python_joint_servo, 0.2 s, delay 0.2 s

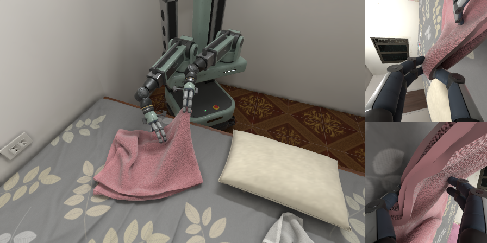R joints 51 82 22 51 -60 -76, 516 -489 53, 78 9 -61, 61 7 79, 83, tips 0 -50 146, 12 50 147, -12 50 147. L joints -57 90 65 -62 -31 65, 523 -352 210, 85 -47 -24, -21 12 -97, 0, tips 0 8 146, 12 -9 147, -12 -6 147. Torso joints 193. Camera 1068 -612 775, -63 28 -73, 39 92 1
right.servo_j([0.892, 1.426, 0.022, 0.883, -1.039, -1.321])
right.gripper.move(0.083)
right.move_thumb(0.000, -0.050, 0.146)
right.move_index(0.012, 0.050, 0.147)
right.move_middle(-0.012, 0.050, 0.147)
left.servo_j([-0.991, 1.572, 0.065, -1.085, -0.534, 1.142])
left.gripper.move(0.000)
left.move_thumb(0.000, 0.008, 0.146)
left.move_index(0.012, -0.009, 0.147)
left.move_middle(-0.012, -0.006, 0.147)
torso.move(0.193)

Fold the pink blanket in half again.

right.servo_j([0.866, 1.421, 0.014, 0.852, -0.947, -1.230])
right.gripper.move(0.086)
right.move_thumb(0.000, -0.052, 0.146)
left.servo_j([-1.012, 1.590, 0.057, -1.076, -0.560, 1.130])
left.move_thumb(0.000, -0.022, 0.127)
left.move_index(0.012, 0.014, 0.135)
left.move_middle(-0.012, 0.017, 0.134)
